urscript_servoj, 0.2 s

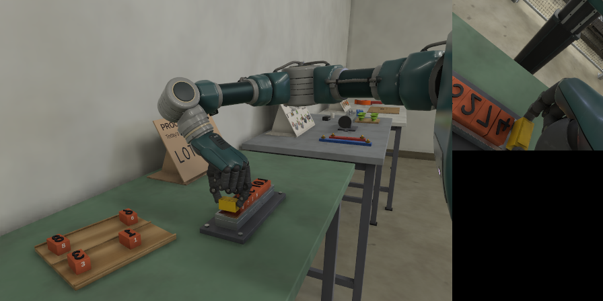R joints 87 26 -91 88 119 -105 -116, 443 -42 971, 1 0 -100, -100 -3 -1, 19, tips 14 23 124, 15 70 125, 7 45 62, -10 43 56, -22 42 51. Torso joints 704. Camera 156 481 1227, 47 -84 -25, -87 -48 -1
servoj([1.5098, 0.4517, -1.5900, 1.5304, 2.0802, -1.8283, -2.0269])
rq_move(203)
set_thumb([0.014, 0.023, 0.124])
set_index([0.015, 0.070, 0.125])
set_middle([0.007, 0.045, 0.062])
set_ring([-0.010, 0.043, 0.056])
set_little([-0.022, 0.042, 0.051])
set_torso([0.704])

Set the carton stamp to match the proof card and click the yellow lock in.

servoj([1.5135, 0.4628, -1.6048, 1.5351, 2.0818, -1.8196, -2.0393])
rq_move(242)
set_thumb([0.016, 0.045, 0.117])
set_index([0.018, 0.048, 0.119])
set_ring([-0.011, 0.043, 0.056])
set_little([-0.021, 0.042, 0.051])
set_torso([0.701])
